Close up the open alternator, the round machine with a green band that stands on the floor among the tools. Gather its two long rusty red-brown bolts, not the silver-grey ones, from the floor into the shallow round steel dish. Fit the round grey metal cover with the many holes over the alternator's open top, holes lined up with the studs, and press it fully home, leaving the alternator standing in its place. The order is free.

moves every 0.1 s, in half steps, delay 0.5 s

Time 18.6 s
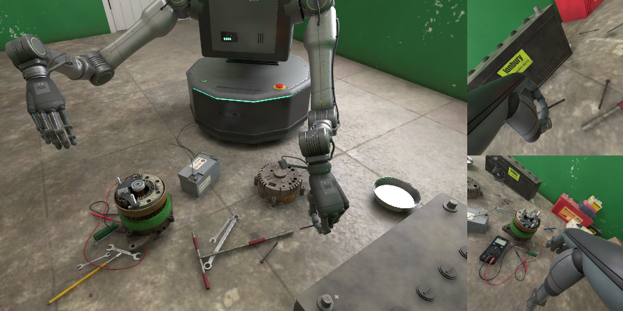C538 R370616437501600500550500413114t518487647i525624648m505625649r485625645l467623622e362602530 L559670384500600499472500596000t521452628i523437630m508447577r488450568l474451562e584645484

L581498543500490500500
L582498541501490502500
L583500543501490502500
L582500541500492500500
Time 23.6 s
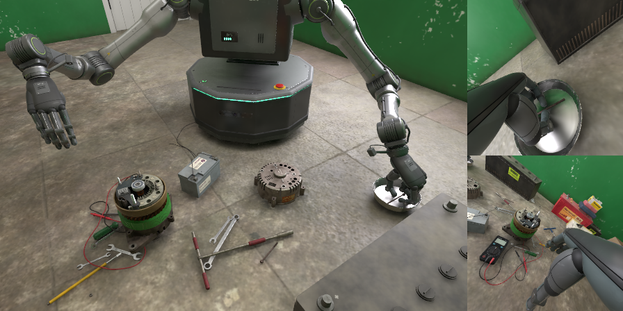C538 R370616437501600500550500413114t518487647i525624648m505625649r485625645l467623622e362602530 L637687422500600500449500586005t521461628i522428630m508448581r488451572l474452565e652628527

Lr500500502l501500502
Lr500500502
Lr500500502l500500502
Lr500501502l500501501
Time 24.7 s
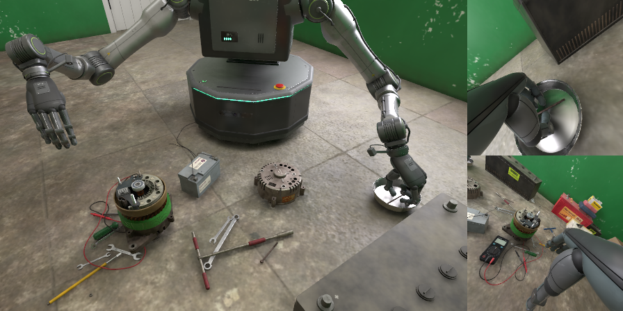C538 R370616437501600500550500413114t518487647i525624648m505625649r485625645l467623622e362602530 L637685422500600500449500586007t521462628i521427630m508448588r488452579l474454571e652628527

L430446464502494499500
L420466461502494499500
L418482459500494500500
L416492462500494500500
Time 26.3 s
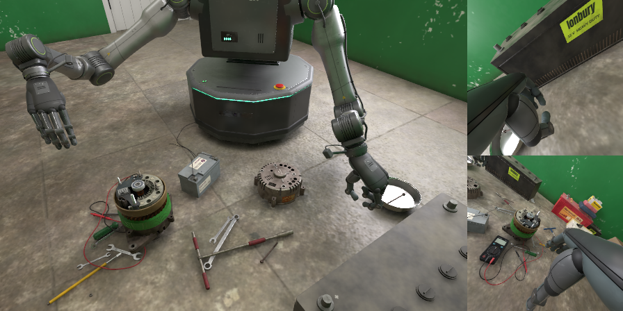C538 R370616437501600500550500413114t518487647i525624648m505625649r485625645l467623622e362602530 L590669402499600500438500578007t521462628i521427630m508448588r488452579l475454571e606646496

L404500464500492500500
L408502462498492501500
L410502462498492501500
L411502464498492501500
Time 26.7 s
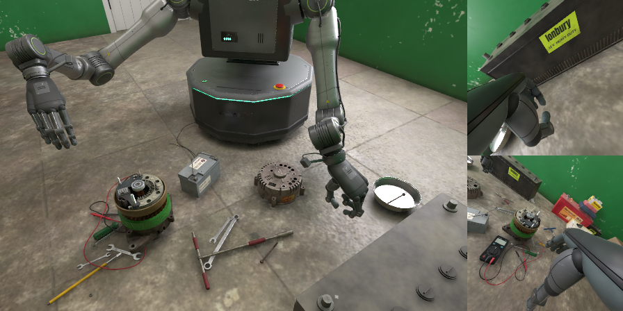C538 R370616437501600500550500413114t518487647i525624648m505625649r485625645l467623622e362602530 L575669396500600500434500575007t521462628i521427630m508448588r488452579l475454571e590647490

L413500465500492500500
L416500466500492500500
L418500466498492501500
L419508465498494501500
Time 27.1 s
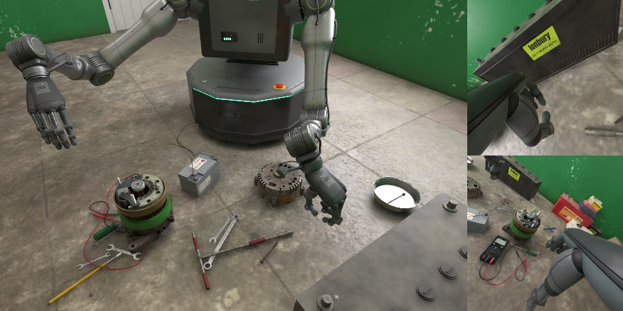C538 R370616437501600500550500413114t518487647i525624648m505625649r485625645l467623622e362602530 L558670389500600501430499571007t521462628i521427630m508448588r488452579l475454571e572645484

L418524466498494501500
L424540468500494500500
L437552474498494501500
L459554484
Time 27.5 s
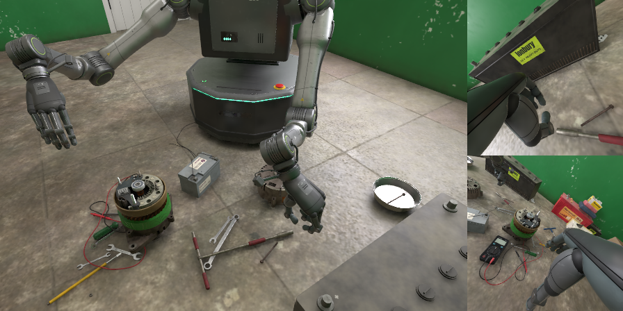C538 R370616437501600500550500413114t518487647i525624648m505625649r485625645l467623622e362602530 L540670382500600501426499567007t521462628i521427630m508448588r488452579l475454571e555637476

L479550494
L493544498
L500536500
L502526499
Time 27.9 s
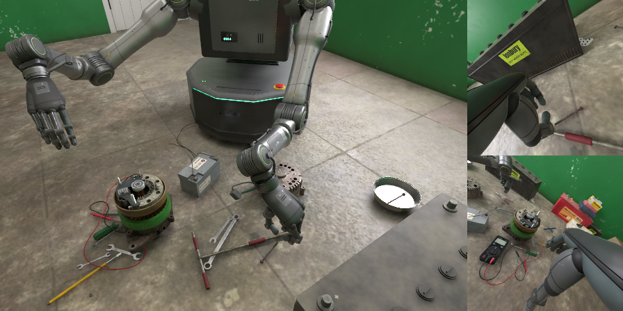C538 R370616437501600500550500413114t518487647i525624648m505625649r485625645l467623622e362602530 L527677376500600501423500564007t521462628i521427630m508448588r488452579l475454571e545630470

L503512501500500500500
hold
hold
hold
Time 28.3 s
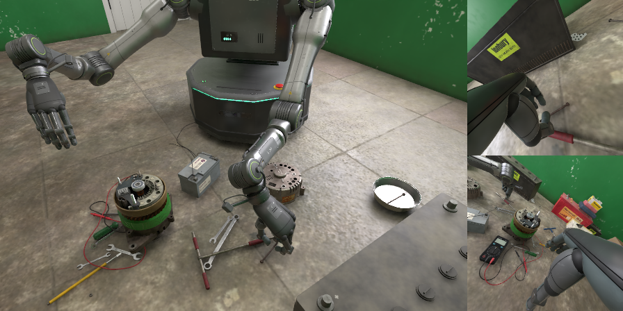C538 R370616437501600500550500413114t518487647i525624648m505625649r485625645l467623622e362602530 L524685376500600500423500564007t521462628i521427630m508448588r488452579l475454571e543628470

L495498497501500504500t500499500i500501500
L492498494504498505500i500502499l500500499
L488498489507498508500t500497499i500504499m500500497r500500497l500500497
L485498486507496510500t500501500i500501500m499500500r499500500l500499500
L482500485508496512500t500498499i500502499m499500500r500500499l500499500
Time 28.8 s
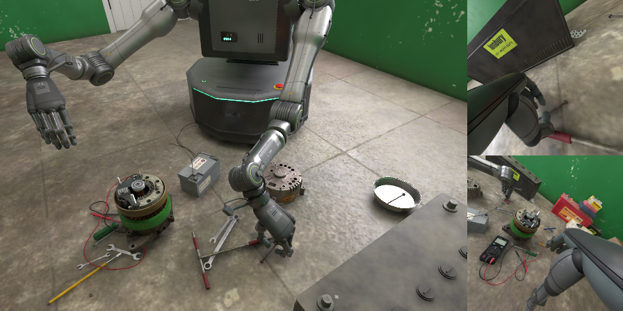C538 R370616437501600500550500413114t518487647i525624648m505625649r485625645l467623622e362602530 L524687376500600500423500564007t521462628i521427630m508448588r488452579l475454571e543628470

L483502487508496512500t500500501i500499501m500500502r500500502l500500502
L488504489507498510500
L491506492505498509500m500500501r500500501
L496506495
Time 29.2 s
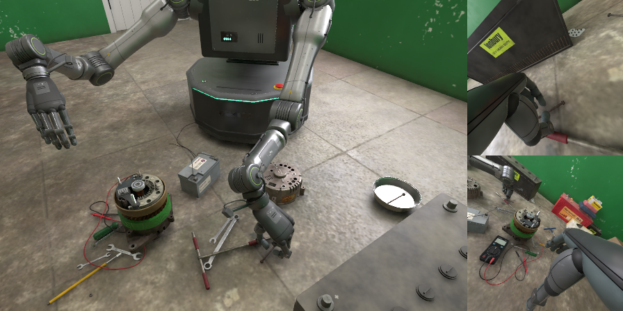C538 R370616437501600500550500413114t518487647i525624648m505625649r485625645l467623622e362602530 L522687374496600503422495563003t521460627i522429629m508448586r488452577l475454569e543625466

hold
L500500500
hold
hold
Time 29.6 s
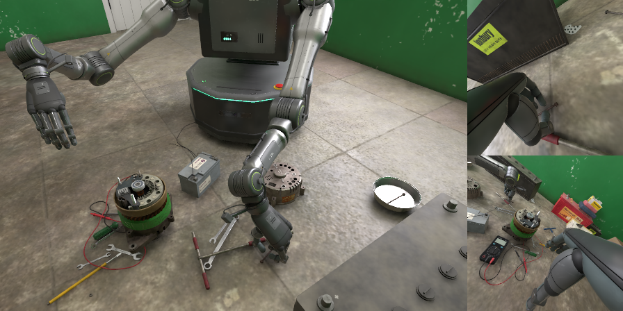C538 R370616437501600500550500413114t518487647i525624648m505625649r485625645l467623622e362602530 L519688372490599508422487561004t521460628i522428630m508448588r488452579l474454571e542620461

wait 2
L500500500
hold
L500500500
L501500502
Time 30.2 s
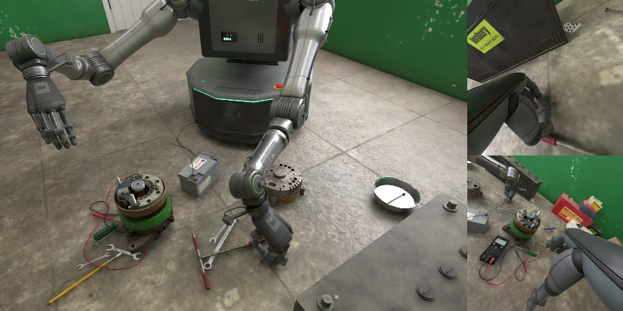C538 R370616437501600500550500413114t518487647i525624648m505625649r485625645l467623622e362602530 L519689372489599508421486560004t521460628i522428630m507448588r488452579l474454571e542619461

L501502502
hold
L499504503
hold
L499502503
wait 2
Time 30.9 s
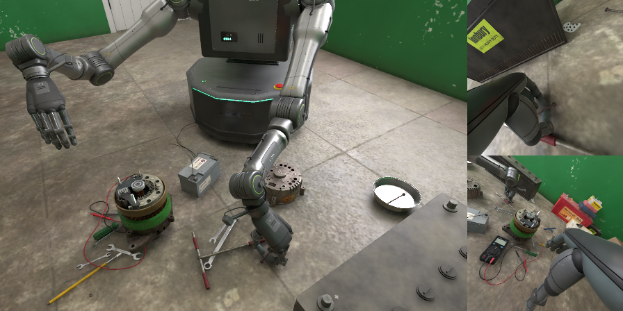C538 R370616437501600500550500413114t518487647i525624648m505625649r485625645l467623622e362602530 L519690372489599508421486560004t521460628i522429630m507448588r488452579l474454571e542619461

Li499500500
L499502503499500498500
L499502503499500496500
L499502503496500495500
Li499500501
hold
L501500502
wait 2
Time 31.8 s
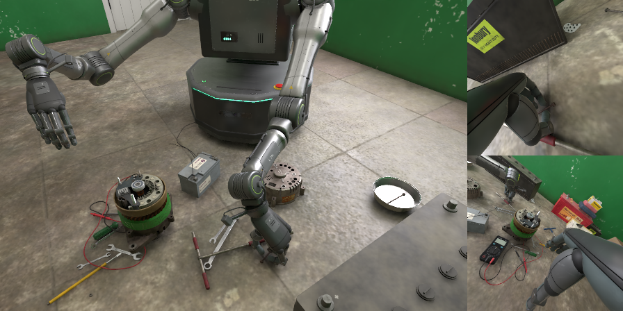C538 R370616437501600500550500413114t518487647i525624648m505625649r485625645l467623622e362602530 L519690372490599507421488560004t521460628i521428629m507448588r488452579l474454571e541619461

Lt500498500i500502501
Lt500495500i501505500
hold
Lt500496500i501506500
Lt499497500i500505500
Lt499497500i500505500
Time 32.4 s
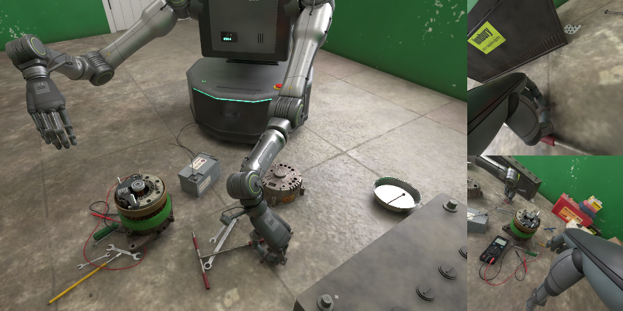C538 R370616437501600500550500413114t518487647i525624648m505625649r485625645l467623622e362602530 L519690372491599506421490560003t521459628i521429630m507448588r488452579l474454571e541620461

Lt500496500i500504500
Lt500500499i500501499
Lt501498498i501503498m500500499r500500499l501500499
Lt501497497i501504497m500500496r500500496l501500497
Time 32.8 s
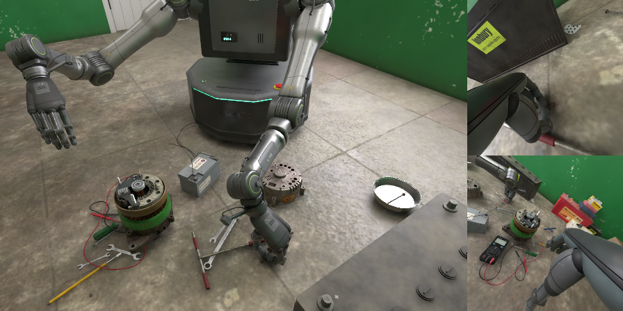C538 R370616437501600500550500413114t518487647i525624648m505625649r485625645l467623622e362602530 L519690372491599506421490560000t521454628i522434630m507448588r488452579l474454571e541620461

hold
Lm500500496r500500496l501500497
Lt500498499m500500496r500500497l501499497
Lm500500496r500500497
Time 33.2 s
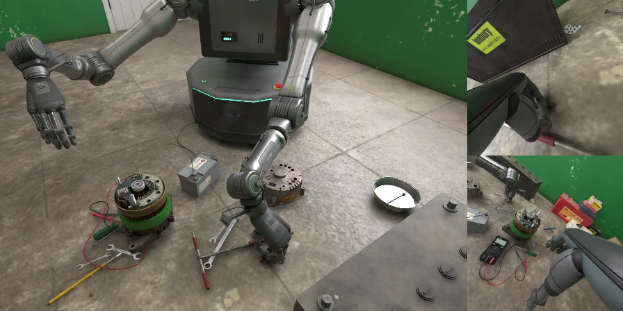C538 R370616437501600500550500413114t518487647i525624648m505625649r485625645l467623622e362602530 L519690372491599506421490560000t520453628i522436630m507448588r488452579l474454571e541620461

Lm500500496r500499497l500500497
hold
L500496500m500499497r500499497l500499497
L501490502
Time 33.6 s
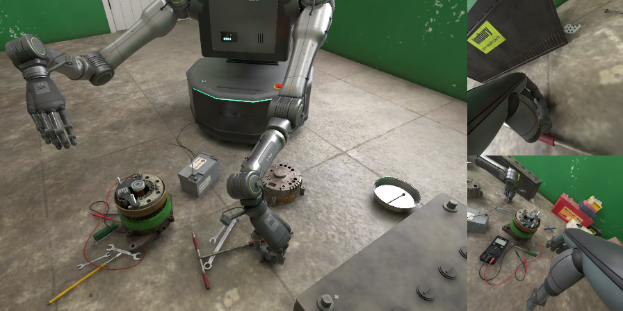C538 R370616437501600500550500413114t518487647i525624648m505625649r485625645l467623622e362602530 L519690372491599506421490560000t521453627i522436629m508448583r488452574l475453567e541620461

L501482502
L501478502r499498499l500499499
L500476500
L500476500
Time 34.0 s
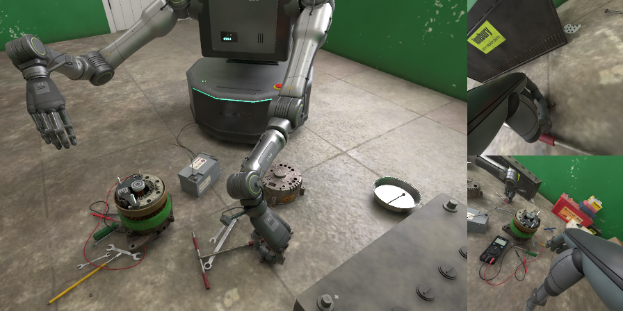C538 R370616437501600500550500413114t518487647i525624648m505625649r485625645l467623622e362602530 L519690372491599506421489560000t521453627i522436629m508448578r488452571l475453564e541619461

L500474500
L500476500
L500476500
hold
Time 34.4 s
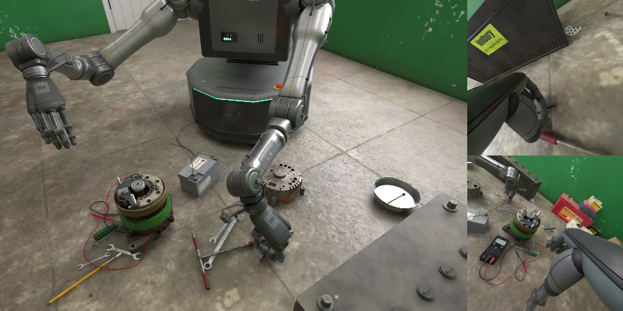C538 R370616437501600500550500413114t518487647i525624648m505625649r485625645l467623622e362602530 L519687372491599506421489560000t521453627i523437629m508447577r488450569l474451562e542620462

hold
L503496501
hold
hold
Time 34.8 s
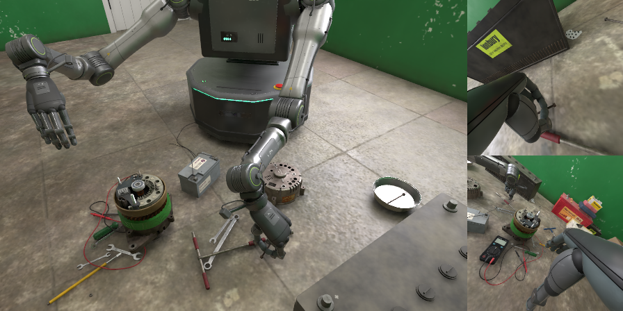C538 R370616437501600500550500413114t518487647i525624648m505625649r485625645l467623622e362602530 L519683372491599506421489560000t521453627i523437629m508447577r488450569l474451562e542621462

L506492504499502498500
L513482506499504496500
L523470512496504495500
L533460517494506494500
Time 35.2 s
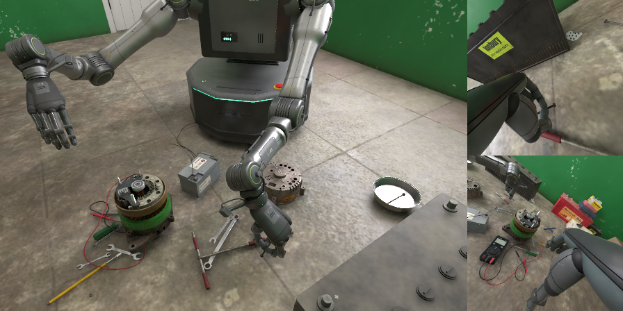C538 R370616437501600500550500413114t518487647i525624648m505625649r485625645l467623622e362602530 L519682372491599506421489560000t521453627i523437629m508447577r488450569l474451562e542621462

L543452524493506490500
L551450528493508490500
L558458530495508491500
L562470530496508495500
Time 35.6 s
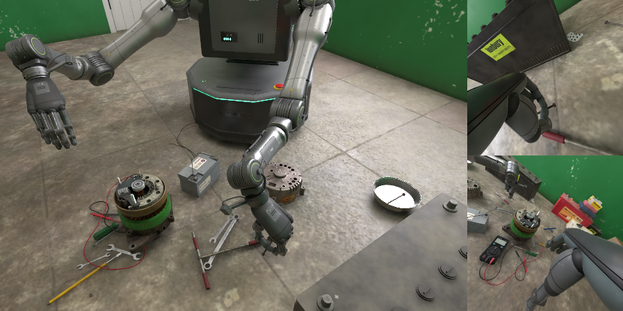C538 R370616437501600500550500413114t518487647i525624648m505625649r485625645l467623622e362602530 L521679373493600505422492562000t521453627i523437629m508447577r488450569l474451562e543623464

L567484531499508496500
L569490532499508498500
L572494534500508500500
L574494533500508500500
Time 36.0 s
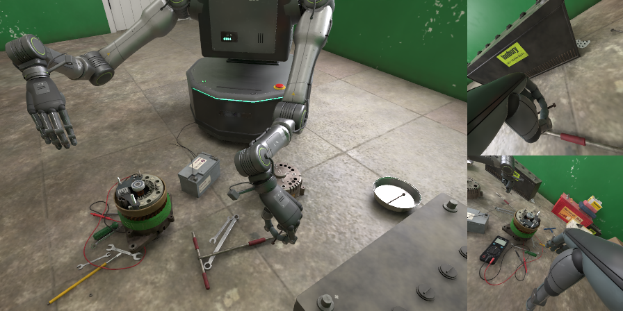C538 R370616437501600500550500413114t518487647i525624648m505625649r485625645l467623622e362602530 L529671377499600500425499566000t521453627i523437629m508447577r488450569l474451562e548631471

L576496532500508500500
L576496532502508499500
L578498534502508499500
L578496534502508499500
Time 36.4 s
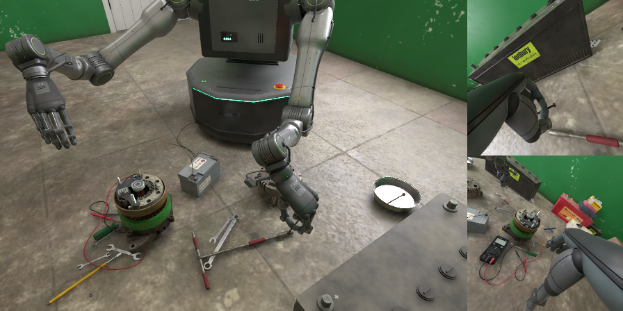C538 R370616437501600500550500413114t518487647i525624648m505625649r485625645l467623622e362602530 L542669383500600499428500569000t521453627i523437629m508447577r488450569l474451562e557638477

L579496536500508500500
L579496536500508500500
L579498538500508500500
L579498538
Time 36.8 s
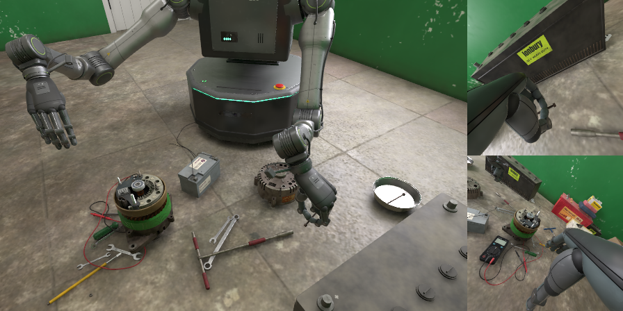C538 R370616437501600500550500413114t518487647i525624648m505625649r485625645l467623622e362602530 L555668388500600500432500573000t521453627i523437629m508447577r488450569l474451562e569644482

L581498537500506500500
L581496537500506500500
L581496537503508501500
L581498537503508501500
